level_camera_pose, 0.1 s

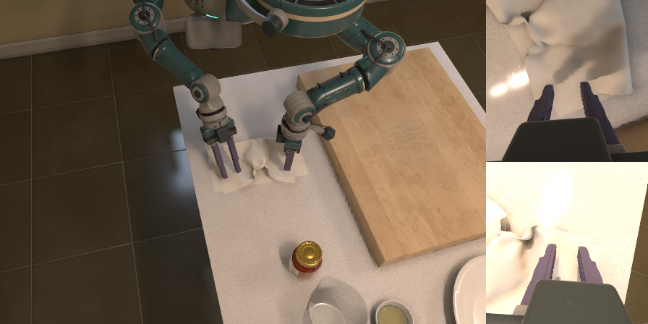R -9 990 568, 27 81 -52, -89 0 -46, 28. L 145 993 607, 0 100 1, 12 -1 99, 34. Camera 1029, 2 86 52, 100 -2 0
R498748392527581448411500454028 L536748402500600501512499599034

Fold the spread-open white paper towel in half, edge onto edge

R498749392527581448411500454028 L536749402500600501512499599034
